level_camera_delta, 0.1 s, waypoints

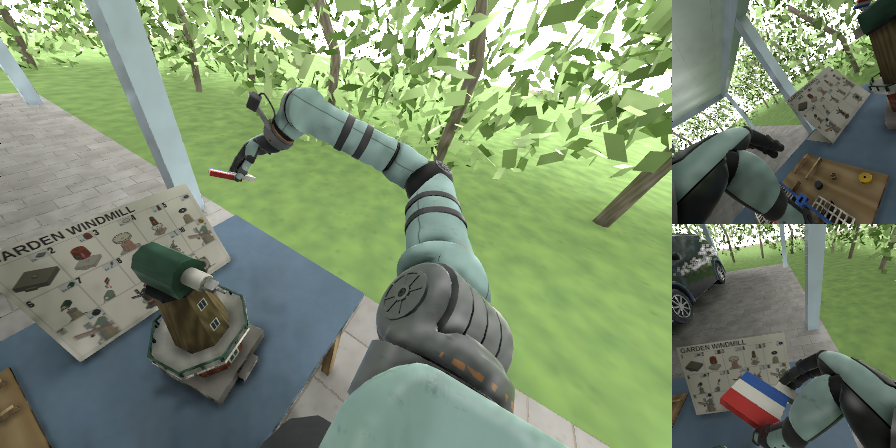R -196 251 449, -50 67 -55, -50 30 81, 49, tips 13 7 104, 16 68 105, 3 69 105. L -487 407 -191, 1 91 41, 52 34 -78, 81, tips 13 11 103, 18 -89 104, 4 -90 105. Base. Head -56 36. Camera 668, 6 64 77, 100 -10 0

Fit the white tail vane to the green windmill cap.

R468493469471518496486t501515498i500490499m500494499 L500500500500500499500t500500500i500500500m500500500 B500500500 E501500
